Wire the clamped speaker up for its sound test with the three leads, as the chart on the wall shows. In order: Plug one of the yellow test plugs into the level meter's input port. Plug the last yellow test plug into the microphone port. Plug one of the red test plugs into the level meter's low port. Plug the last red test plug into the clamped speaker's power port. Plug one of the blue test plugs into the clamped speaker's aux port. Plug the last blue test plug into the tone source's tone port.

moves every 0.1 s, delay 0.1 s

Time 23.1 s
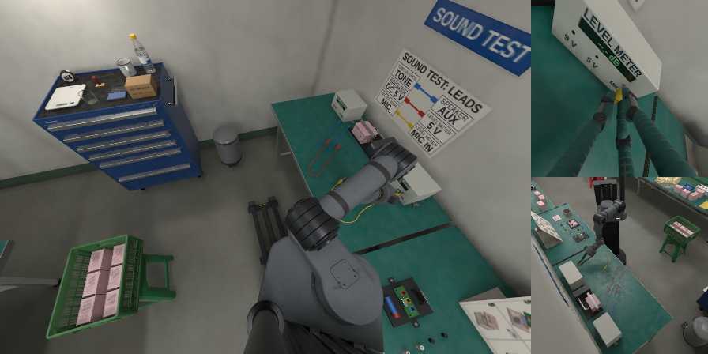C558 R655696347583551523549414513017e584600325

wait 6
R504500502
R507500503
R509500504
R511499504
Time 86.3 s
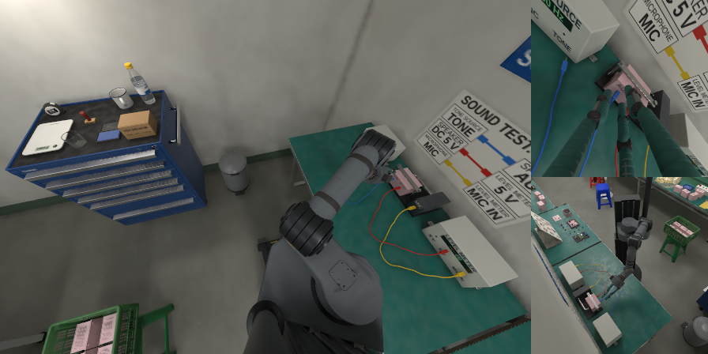C558 R649686370581551527548414517030e571596333

R488502522500482500500
R487502524500482500500
R486502524500482500500
R486503524500482500500
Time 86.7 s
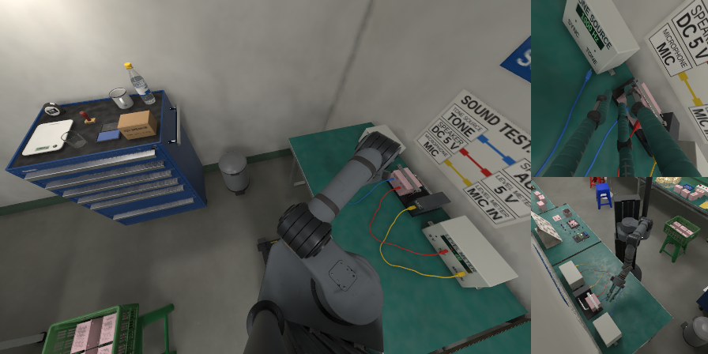C558 R643687379572551547542414529030e572595329

R488506523501482500500
R490512521501483501500
R494526518500487501500
R500533515500492500500
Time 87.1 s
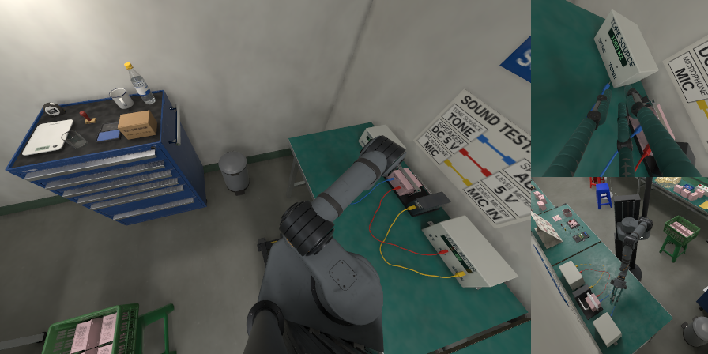C558 R638691389559551563534414538030e576597328

R502528510
R503516504
R502507501
R501503500
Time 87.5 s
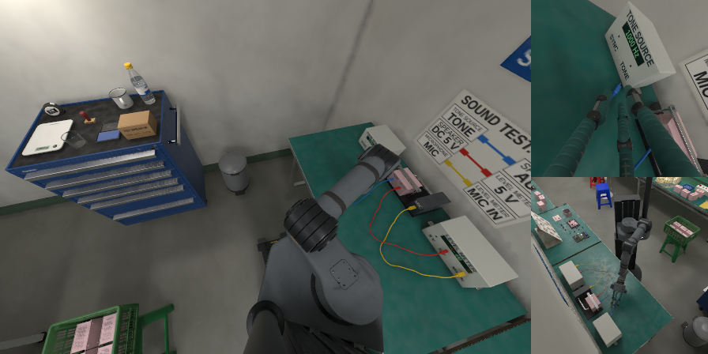C558 R639701392556551566532414539030e580608330

hold
hold
hold
R504502504
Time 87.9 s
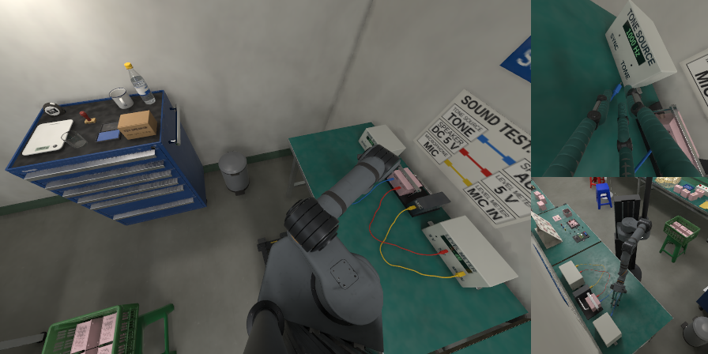C558 R639701392556551566532414539030e581609330

R508505509500500500493
R512509513
R513511515500499501500
R511510512
